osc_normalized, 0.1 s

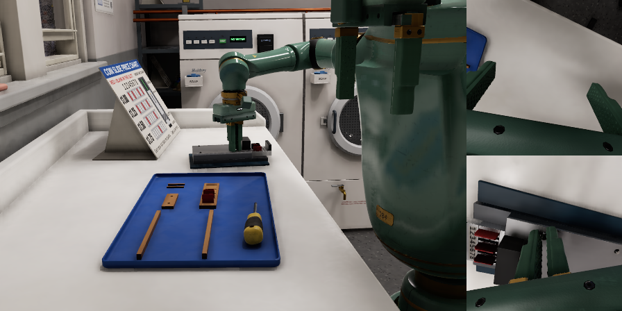R 330 -473 51, 0 0 -100, 94 35 0, 8. L 369 293 285, 0 0 -100, 0 100 0, 110. Base. Camera 646 770 355, -23 -94 -25, -97 25 -2

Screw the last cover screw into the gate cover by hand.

[0.000, 0.000, 0.000, 0.000, 0.002, -0.291, 0.89, 0.000, 0.000, 0.000, 0.000, 0.000, 0.000, -1.00, 0.000, 0.000, 0.000]
